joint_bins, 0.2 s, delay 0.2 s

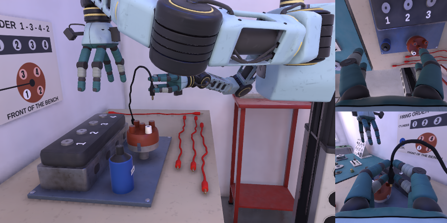R joints 19 40 -46 129 -162 18 -66, 459 28 239, 60 80 0, 80 -60 0, 3, tips 19 -8 132, 19 11 131, -19 12 130, -19 -13 130. L joints 88 48 -63 89 -92 115 -50, 504 269 286, 0 0 -100, 0 -100 0, 112, tips 19 66 131, 19 -66 131, -19 -66 131, -19 66 131. Torso joints 706. Base. Camera 205 769 366, 26 -93 -28, -96 -26 -2

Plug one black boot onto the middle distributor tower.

128 128 128 128 128 128 128 0 128 128 128 128 128 128 128 128 128 128 128 128 128 128 128 128 128 128 128 255 128 128 128 128 128 128 128 128 128 128 128 128 128 128 131 128
